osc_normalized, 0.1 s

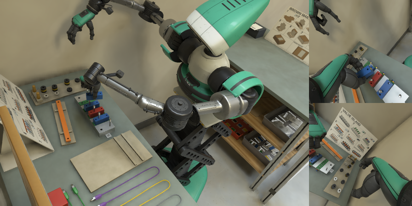R 451 -429 1123, 2 1 -100, 99 11 2, 79, tips 15 0 124, 24 94 125, 6 94 126, -10 41 66, -21 39 59. L 490 -172 1004, 0 2 -100, 21 98 2, 19, tips 16 -30 124, 23 -64 125, 7 -64 125, -10 -43 56, -22 -42 51. Base. Camera 800 638 1801, -46 -57 -68, -85 50 16

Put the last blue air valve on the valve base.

[0.000, 0.000, 0.000, 0.000, 0.000, 0.000, -0.65, 0.000, 0.000, 0.000, 0.000, 0.000, 0.000, 0.000, 0.000, 0.000, 0.000, 0.000, 0.000, 0.000, 0.000, 0.000, 0.006, -0.129, 0.021, 0.000, 0.001, 0.139, 0.91, 0.000, 0.000, 0.000, 0.000, 0.000, 0.000, 0.000, 0.000, 0.000, 0.000, 0.000, 0.000, 0.000, 0.000, 0.000, 0.000, 0.000, 0.000]
